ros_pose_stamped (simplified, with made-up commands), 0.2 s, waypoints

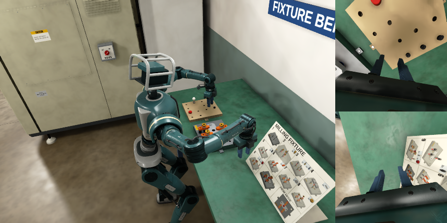R 412 -389 183, 0 0 -100, 96 28 0, 38. L 438 217 102, 1 0 -100, 71 70 1, 38. Base. Camera -26 -1182 1085, 8 82 -57, 98 -18 -11
right_pose: {position: {x: 0.4119, y: -0.3893, z: 0.1830}, orientation: {x: 0.600, y: 0.800, z: 0.002, w: 0.001}}
right_gripper: {position: 0.0381}
left_pose: {position: {x: 0.4382, y: 0.2168, z: 0.1017}, orientation: {x: 0.385, y: 0.923, z: 0.002, w: 0.004}}
left_gripper: {position: 0.0383}
base: {forward: 0.0000, left: 0.0000, turn_left: 0.000}

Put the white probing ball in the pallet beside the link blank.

right_pose: {position: {x: 0.4122, y: -0.3889, z: 0.1829}, orientation: {x: 0.600, y: 0.800, z: 0.002, w: 0.001}}
left_pose: {position: {x: 0.4385, y: 0.2172, z: 0.1011}, orientation: {x: 0.385, y: 0.923, z: 0.002, w: 0.003}}
base: {forward: 0.0054, left: -0.0290, turn_left: 0.061}
